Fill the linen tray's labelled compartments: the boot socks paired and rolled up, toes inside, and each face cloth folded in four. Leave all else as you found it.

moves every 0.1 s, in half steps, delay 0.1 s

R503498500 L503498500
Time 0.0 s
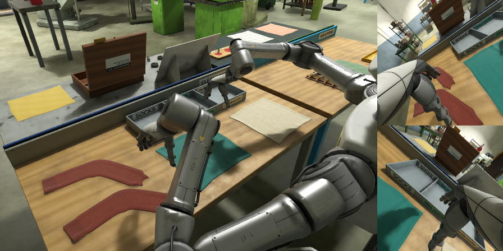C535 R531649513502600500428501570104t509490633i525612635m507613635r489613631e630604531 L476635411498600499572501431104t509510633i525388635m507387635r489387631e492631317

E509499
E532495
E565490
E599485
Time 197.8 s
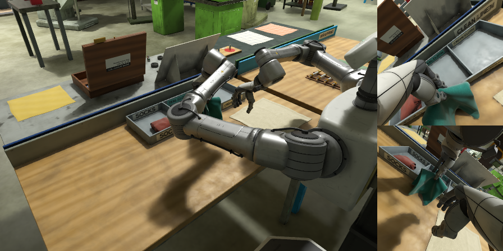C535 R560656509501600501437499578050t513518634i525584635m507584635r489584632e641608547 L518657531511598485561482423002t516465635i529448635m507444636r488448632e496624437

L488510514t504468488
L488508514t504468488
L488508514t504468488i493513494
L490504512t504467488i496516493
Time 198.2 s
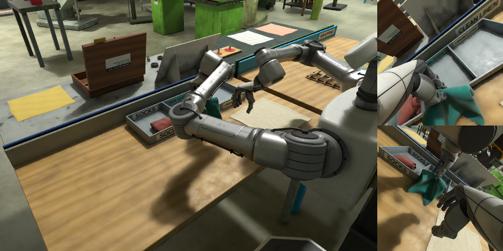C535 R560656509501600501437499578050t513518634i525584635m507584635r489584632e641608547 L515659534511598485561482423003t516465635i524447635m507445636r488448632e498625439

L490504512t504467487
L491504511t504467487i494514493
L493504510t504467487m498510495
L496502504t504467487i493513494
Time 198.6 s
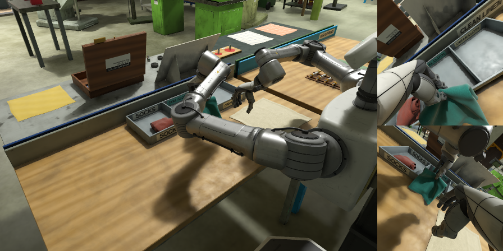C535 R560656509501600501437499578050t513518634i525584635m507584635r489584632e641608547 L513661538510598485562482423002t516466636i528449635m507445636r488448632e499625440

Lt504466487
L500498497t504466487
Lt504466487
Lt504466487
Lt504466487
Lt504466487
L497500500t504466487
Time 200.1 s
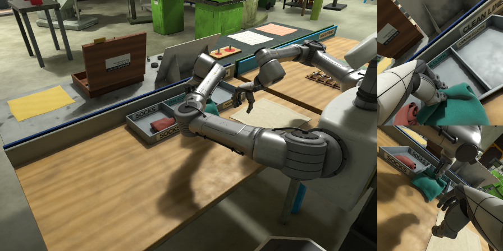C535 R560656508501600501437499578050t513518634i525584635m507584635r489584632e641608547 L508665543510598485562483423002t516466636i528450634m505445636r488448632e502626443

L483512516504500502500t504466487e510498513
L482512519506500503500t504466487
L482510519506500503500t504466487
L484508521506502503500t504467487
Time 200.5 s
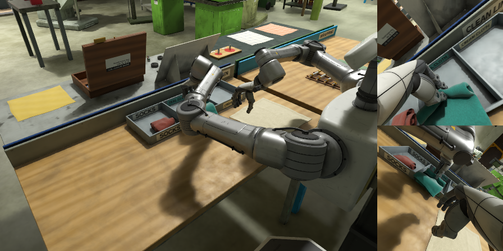C535 R560656508501600501437499578050t513518634i525584635m507584635r489584632e641609547 L504668547508599487562485423002t516466636i528450634m505445636r488448632e503626445

L482508522506500503500t504467487
L481508521504500504500t504467487
L482508519505500506500t504466487
L483506516t504467487
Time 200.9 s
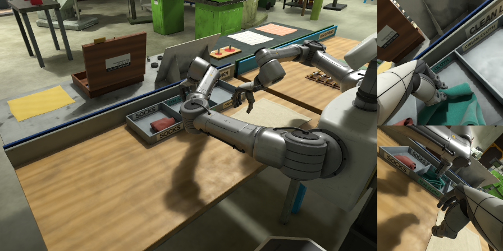C535 R560656509501600501437499578050t513518634i525584635m507584635r489584632e641608547 L500670552506599490562488422002t516466636i528450634m505445636r488448632e506626448

L483506516506500503500t504467487
L484506518506500503500t504467487
L484506518507500504500t504467487
L484506515t504467487
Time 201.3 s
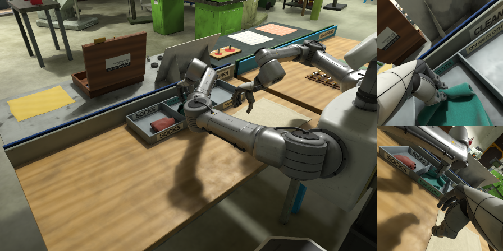C535 R560656509501600501437499578050t513518634i525584635m507584635r489584632e641608547 L497672557504600493562492422002t516466636i528449634m505445636r488448632e509627450

L485506514504500504500t504467487
L487504512504500504500t504467487
L487500512506500503500t504467487
L490500510506500503500t504467487
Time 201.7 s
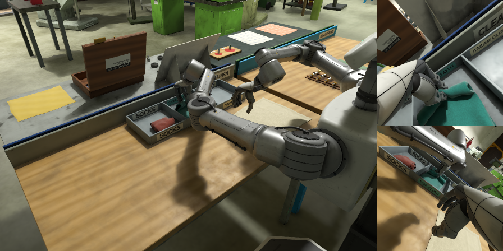C535 R560656509501600501437499578050t513518634i525584635m507584635r489584632e641608547 L493674561502600495562495422002t516466636i528449634m505445636r488448632e513627453

L491500508t504467487
L494500503t504467487
Lt504467488
L500498497501500501500t504467488
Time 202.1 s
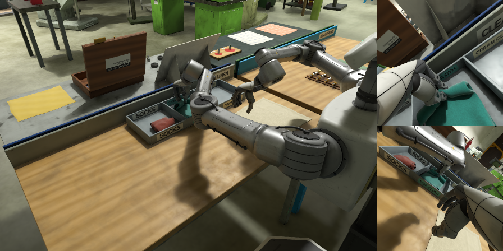C535 R560656509501600501437499578050t513518634i525584635m507584635r489584632e641608547 L492674563501600497562497422002t516465635i528449634m505445636r488448632e515627454

Lt504467487
L502498496500500500500t504467488
L500498497t503474491i495507497m501504497r500496500
L500498500t501491496i497493500m501491499r500485501
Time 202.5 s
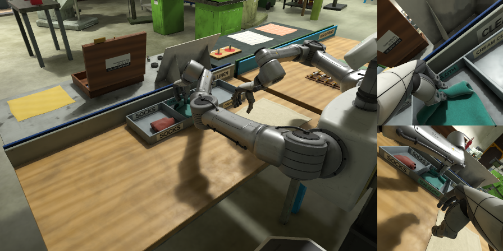C535 R560656509501600501437499578050t513518634i525584635m507584635r489584632e641608547 L492674563500600497563497422002t516465636i528449635m505445636r488448632e515627454

L499496501501500501500t499507498i499479501m501478501r500475502
L497496500t498512499i498477500m500484499r500483500
L496496498t498514500i498479499m500487499r500492498
L497498500501500501500t499507500i498491499m500491499r500496498
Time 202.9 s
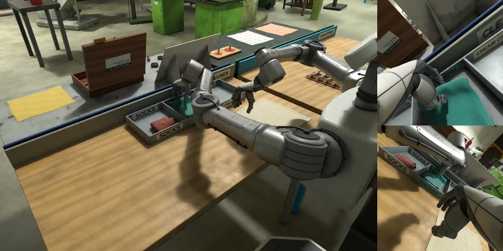C535 R560656509501600501437499578050t513518634i525584635m507584635r489584632e641608547 L491674564500600497562498422028t515472634i526427636m506430635r488426633e516627455

L496498501t500501500i499499499m500490500
L496498501i500503500
Lm500493501
Lm500494502
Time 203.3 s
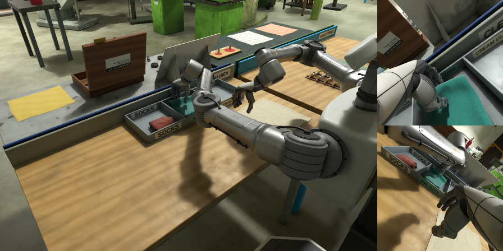C535 R560656509501600501437499578050t513518634i525584635m507584635r489584632e641609547 L490674565499600498563499422036t514476634i524423635m506423634r488423631e517626456

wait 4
Lm500496501
L500496497m500496501
L500488497503500500500m501497502
L500476497
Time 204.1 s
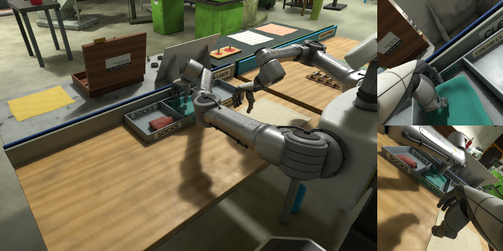C535 R560656508501600501437499578050t513518634i525584635m507584635r489584632e641609547 L490673565499600498563499422036t514475634i525424635m506423635r488423631e518626456

L499468496
L500462494501500501500m500502499
L503458494m499503498
L506458492503500503500m499503499
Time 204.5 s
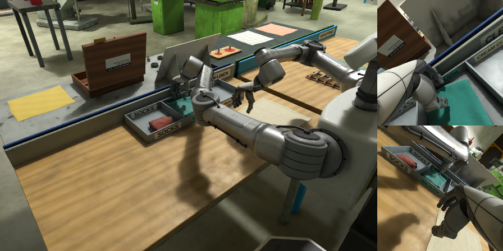C535 R560656509501600501437499578050t513518634i525584635m507584635r489584632e641608547 L490668565499600499563500422037t514475634i525424635m507420637r488423631e516624456

L507456487e486480491
L509456483503500503500m500501500e481480488
L513456479
L519458476503500500500
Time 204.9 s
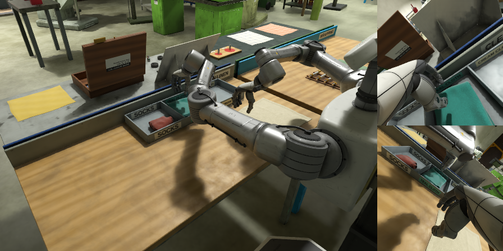C535 R560656509501600501437499578050t513518634i525584635m507584635r489584632e641609547 L491660563496600501563503422036t514475634i525424635m506423635r488423631e512620453

L520464475503500500500
L519468474501500501500
L519476474501502501500
L518480478
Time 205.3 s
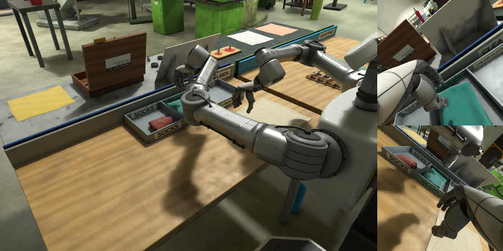C535 R560656509501600501437499578050t513518634i525584635m507584635r489584632e641609547 L495652559495600503563505422036t514475634i525424635m506423635r488423631e506619449

L510488485500500500500
L504494493
hold
hold
